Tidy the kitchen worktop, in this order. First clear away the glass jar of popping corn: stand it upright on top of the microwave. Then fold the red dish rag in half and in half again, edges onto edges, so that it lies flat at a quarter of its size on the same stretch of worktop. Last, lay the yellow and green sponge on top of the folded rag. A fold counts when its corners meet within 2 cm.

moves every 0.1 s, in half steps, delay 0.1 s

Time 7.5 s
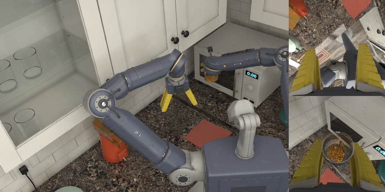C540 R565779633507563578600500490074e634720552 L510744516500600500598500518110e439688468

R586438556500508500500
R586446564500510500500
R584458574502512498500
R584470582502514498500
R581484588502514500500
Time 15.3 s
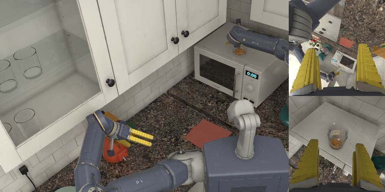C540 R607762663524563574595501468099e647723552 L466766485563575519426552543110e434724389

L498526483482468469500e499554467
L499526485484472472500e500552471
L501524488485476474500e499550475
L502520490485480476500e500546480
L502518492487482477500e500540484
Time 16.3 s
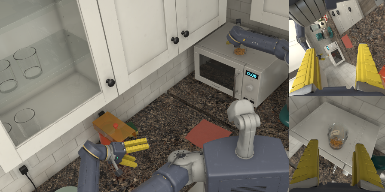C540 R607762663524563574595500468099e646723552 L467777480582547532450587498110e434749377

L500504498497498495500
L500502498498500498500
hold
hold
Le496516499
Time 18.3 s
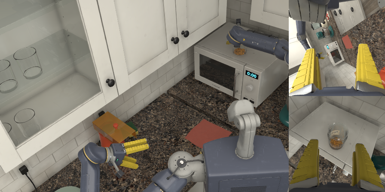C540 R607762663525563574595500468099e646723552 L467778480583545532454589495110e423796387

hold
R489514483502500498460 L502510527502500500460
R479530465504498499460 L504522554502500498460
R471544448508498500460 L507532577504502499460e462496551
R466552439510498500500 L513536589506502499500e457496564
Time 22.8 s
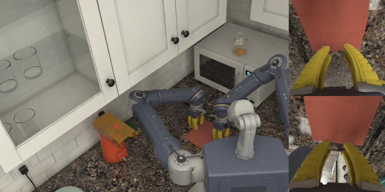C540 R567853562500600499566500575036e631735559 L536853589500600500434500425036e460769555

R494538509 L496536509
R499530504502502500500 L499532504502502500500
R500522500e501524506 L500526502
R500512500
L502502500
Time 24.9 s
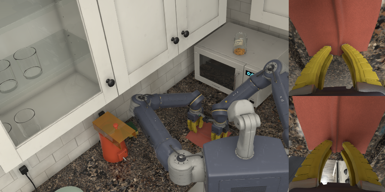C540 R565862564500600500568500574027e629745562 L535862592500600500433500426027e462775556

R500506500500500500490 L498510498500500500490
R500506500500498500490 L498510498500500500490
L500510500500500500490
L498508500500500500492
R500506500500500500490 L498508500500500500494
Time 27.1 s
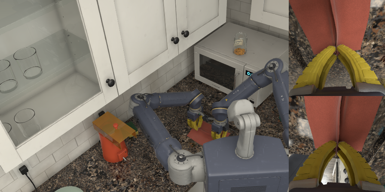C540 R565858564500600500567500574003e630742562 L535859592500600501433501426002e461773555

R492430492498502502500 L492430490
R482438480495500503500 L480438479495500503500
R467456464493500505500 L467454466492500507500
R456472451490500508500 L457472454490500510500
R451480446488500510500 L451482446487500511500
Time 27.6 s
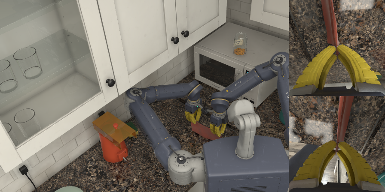C540 R561841559498600497567504574003e633732558 L531841587498600498433497426002e457761553

R451482446488500510500e483504502 L451482444487500511500
R451482446488500510500 L451482446488498510500
R456484451487500511500 L456484451487500511500
R479498477482500516500 L479498477482500516500
R508516508477500520500 L508514508477500520500
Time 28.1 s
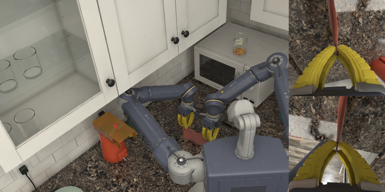C540 R548836545489598487566517573003e629733559 L518837573488599487434483427002e449755547

R531530534482500516500 L530530531480500516500
R538538543490500510500 L538538541490500510500
R539542544 L539540544497500505500
R543544544 L541544546
R541546544 L539546544
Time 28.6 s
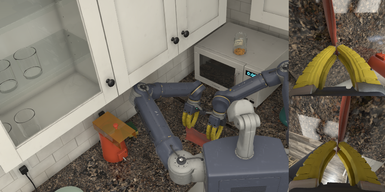C540 R555844552478594474563534569003e644749562 L524844580477594474437466430002e467758557

R538548543 L538548543
R538546543 L539546544
R538542543 L538544541
R535536536 L533536536
R526528528 L526528530
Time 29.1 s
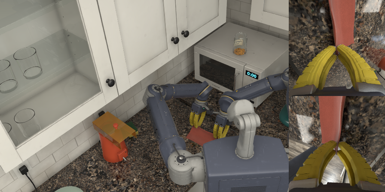C540 R566856564478594474563534569003e652758562 L535856592477594474437465431002e483768563

R515514516 L515516518
R505504505
hold
hold
R493484492505500497500 L493482492503500497500
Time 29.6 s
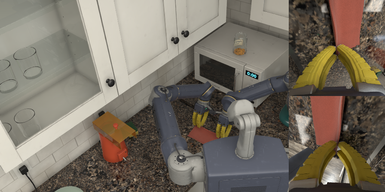C540 R569860568478594475563534569003e654761562 L539860596477594475437466430002e488771564

R485468484508500493500 L485466484508500492500
R480460479510500490500 L480460479513500489500
R480462479513500487500 L480464477513500487500
R479462477515500487500e444430494 L480462477513500487500
R479462475516500485500 L479462477515500487500
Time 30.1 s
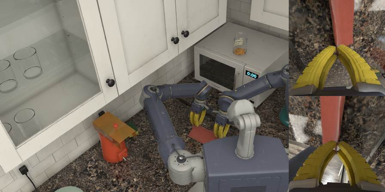C540 R566852564484597482565524572003e648750562 L535853592484597483434477428002e475766560

R480462477516500485500 L479464477516500485500
R480464479516500485500 L480464479516500485500
R482466482513500487500 L482466480513500487500
R485470482511500488500 L485470482511500488500
R492482492508500493500 L492482492
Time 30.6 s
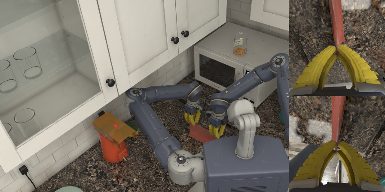C540 R560842558497600496567504574003e632733558 L530842586497600498433496426002e456762552

R497494497
hold
hold
hold
hold
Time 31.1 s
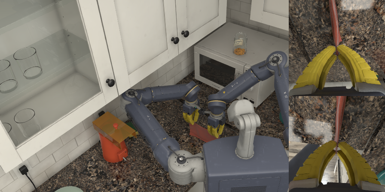C540 R559840557500600500567500574003e628729557 L528840585500600500433500426002e452762550

hold
hold
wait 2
R498500498 L494500490
R497500497 L487500485e484492490
L488500489
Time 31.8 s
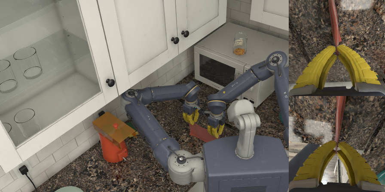C540 R559840557500600500568500574003e628729557 L528840584500600500433500426002e452762550

R500502500 L497502497
R503510503 L502510502
R505516503 L503518505
R508520508498500502500 L508520508
R511520513 L512520511498500502500
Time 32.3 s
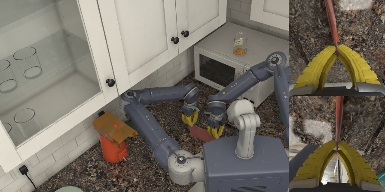C540 R559842557500600500567500574003e628731558 L527842583500600500433500426002e451762549

R513518515497500503500 L513520513497500503500
R510516512497500503500 L511518513497500503500
R507512508 L506510510
hold
hold
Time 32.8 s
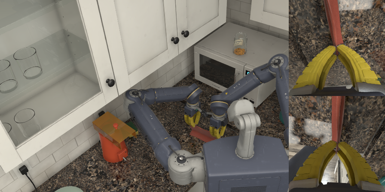C540 R562846560498600497567503574003e632735559 L530847586498600497433497426002e456764552

hold
R497484497502500498500 L495484495
R492468492 L489468487502500498500
R489462487503500497500 L487460485503500497500
R489466487503500497500 L489466487503500497500
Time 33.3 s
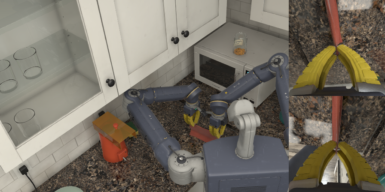C540 R561843559499600498567502574003e631733558 L529843585498600499433498426002e454762551

R487480487 L487480487
R485494482 L485492482
R485500484 L485500482
R487502487 L487504485
R492508490 L493508492
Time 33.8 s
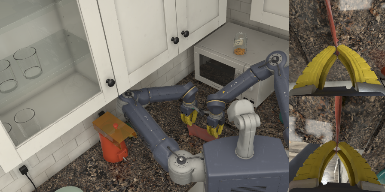C540 R558838555500600500567500574003e627729557 L525839581500600500433500426002e448760547

R497512495 L497512497
R500508500 L500508500
hold
hold
hold
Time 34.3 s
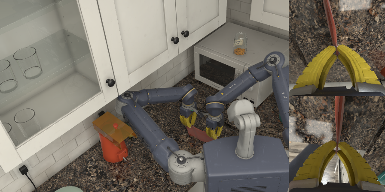C540 R556840554500600500567500574003e626730557 L524840580500600500433500426002e447761547

hold
hold
hold
hold
hold
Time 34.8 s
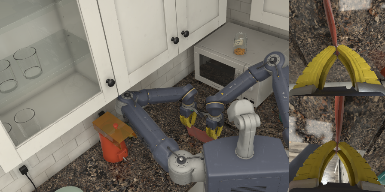C540 R556840554500600500568500574003e626730557 L524840580500600500433500426002e447761547

hold
R502504500 L500506500
R502510502 L502510502
R503512505 L505512505
R507512508 L507510508
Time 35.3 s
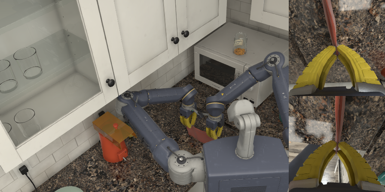C540 R557841554500600500568500574003e626731558 L524841580500600500433500426002e447762547

R510512510 L510512510
R513514513 L513516515
R518520518498500502500 L518520520498500502500
R521526523495500505500 L521524523495500505500
R524530528492500508500 L525530526492500508500
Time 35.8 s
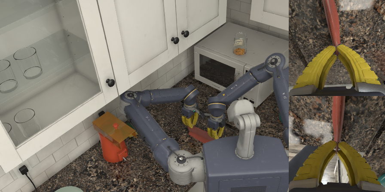C540 R560845557500600499567501574003e629734559 L527845583499600499433499426002e452764550

R526532530492500510500 L526534528492500508500
R526536528490500510500 L526534528492500508500
R526534528490500510500 L524534528490500508500
R523530526492500508500 L523530528492500508500
R521526523494500507500 L520526523494500507500
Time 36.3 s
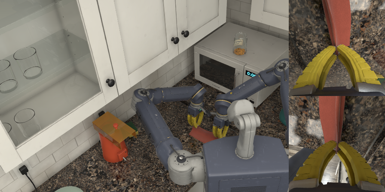C540 R567854565491599490567513573003e642746562 L534854591492599490433487427002e467768558

R516520518495500505500 L517518516495500505500
R510512510 L512512511497500503500
R505506505 L505506505
R502502502500500500500 L500502502
hold
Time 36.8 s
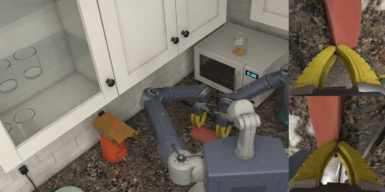C540 R570859569488598486566519573003e648752562 L538859595487598486434481427002e476771561

hold
R500500498500500500523 L500500500500500500524
R500500500
R502500502 L502500502
R503498503 L503500503
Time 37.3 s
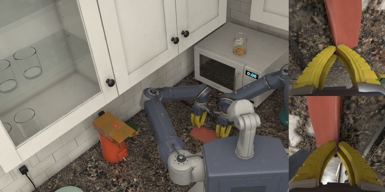C540 R571859569487598486566519573012e648752562 L538859595487598486434481427007e476771561

R505498505e498494498 L505500505
R507498508 L507498508
R508496512502500498500 L510496512502500498500
R515490516505500497500 L515488516505500497500
R516482518506500493500 L516480518506500493500
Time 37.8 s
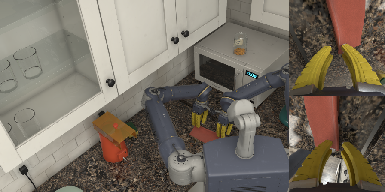C540 R573858571488598487566517573027e648751562 L540858597488598487434482427027e478771562

R515470518508500492500 L516470518508500492500
R511460515510500490500 L513462515510500490500
R508458508510500490500 L508458508512500490500
R505462505510500492500 L505460505510500492500
R503476505505500495500 L502476502505500495500
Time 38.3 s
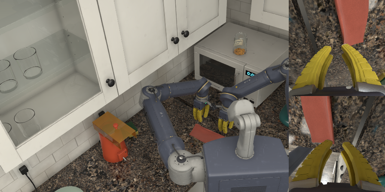C540 R576849575496600495567506574027e647741560 L543849601496600496433494426027e475768561

hold
R500500500500500498500
hold
hold
R494500499500490500518 L476496499498522500540
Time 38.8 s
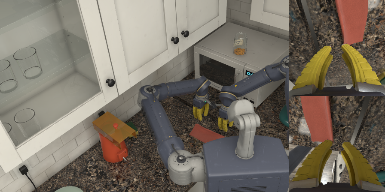C540 R576847575498600497567503574027e645738559 L544847601497600497433496426027e474766560

R490498500500480500500 L451492499498546500540
R485498501500474500500 L429490498496566499540
R485498503500468500500 L421490497494578499540
R483500502500464500500 L419488496494584499540
R481498502500460498500 L419490496496586499535
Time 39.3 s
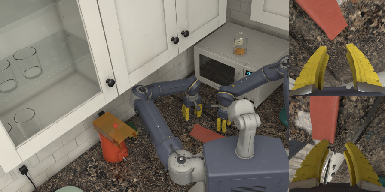C540 R573846576499600497549504587046e643738559 L528845601496600496404495471060e464762556

R481498502500458498500 L421490497496586499500
R479500503500456500500 L419490496496586501500
R475502503500456500500 L409490496496586499500
R471502502500456500500 L397492495496586499500
R469502501500456500500 L395496495497586497500
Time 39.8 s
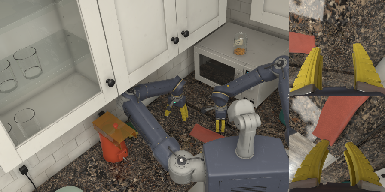C540 R567846576501600497511503599046e637739560 L504842600494600497413497550089e450755548

R473504502500456500500 L403496495497586497500e448482456
R473508502500458500500 L403500495496586499500
R471508502502458500500 L397502495496586499500
R471508502502456500500 L395506493494586499500
R475508501502458500500 L397506493494584499500
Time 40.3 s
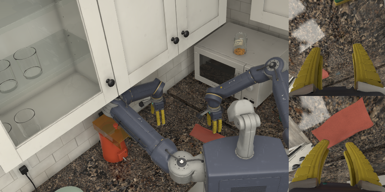C540 R559848577502600498470503595046e629741561 L476842598495600498476501597089e435752535

R479506502502462502500 L405506495490584500500
R479506502502466502500e482502500 L411504495487586501500
R484506500502468502500 L415506495487586501500e478518481
R484506498500470500500 L413508495487582501500e474534478
R485506501500474500500 L419508494487572501500e476534480
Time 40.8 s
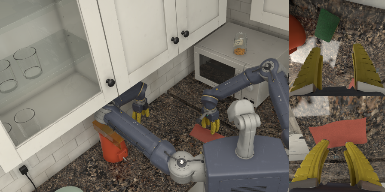C540 R554850577501600499440501580046e623742562 L451844597492599493553510584089e426753527

R487504501500478502500 L429506496489564502500e485518486
R490504500502482502500 L441506497493552503500
R490504500502486500500 L457504499495538503500
R494502499500492500500 L476502499498520502500
hold
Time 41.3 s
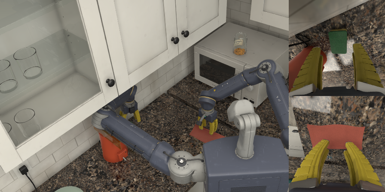C540 R550851577501600500426500568046e620744562 L435845596488599491586515549089e422758523

hold
hold
R503518497500496500500
R506536493500490500500
R504544493500490500500
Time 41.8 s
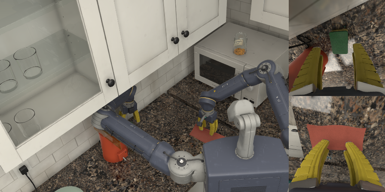C540 R551853576500600500425501566046e620745562 L435845596487599491586515548089e422758523

R503542495
R503536497
R500526500
R500514500
hold
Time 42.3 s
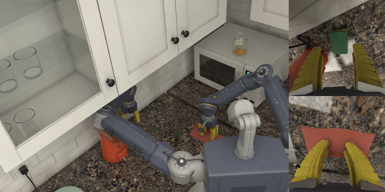C540 R551862576500600500422500563046e619751564 L435845596487599491586515548089e422758523

hold
R500506500500500500490
R500508500500500500490
R500508500500500500490
R502508498500500500490
R502508498500500500490
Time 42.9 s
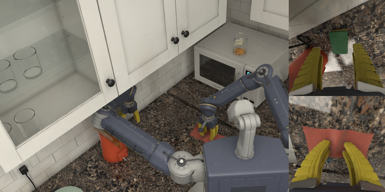C540 R551862576500600500422500563036e619751564 L435845596487599491586515548089e422758523

R502508500500500500490
R500508500500500500490
R502508500500500500490
R502508500500500500490
R502508500500500500490
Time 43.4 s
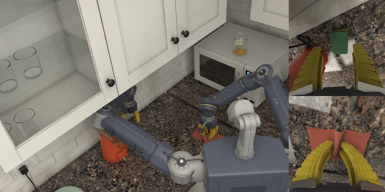C540 R551863576500600500422500563017e619752564 L435845596487599491586515548089e422758523

R500506500498500500493
R500506498498500500494
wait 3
R502506500
hold
hold
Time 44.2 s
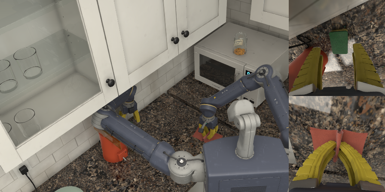C540 R551863575500600500422500563003e619752564 L435845596487599491586515548089e422758523

R502478500
R502452500
R500434500
R500430498500500498500
R512434490497500495500
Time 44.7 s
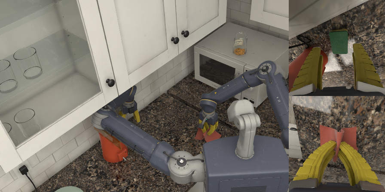C540 R551853575500600500422500563003e621746563 L435845596487599491586515548089e422758523

R525442479493500492500
R542456468490500488500
R550468460487500483500
R555474457485500482500
R555476457484500482500
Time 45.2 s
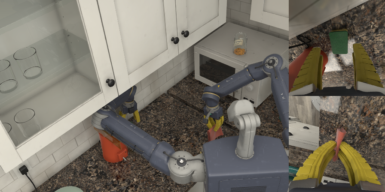C540 R561840568510599493423513562003e625734559 L435845596487599491586515548089e422758523

R549478462482500480500
R537484471482500478500
R507502495479500473500
R478520518477500472500
R459532530484500480500
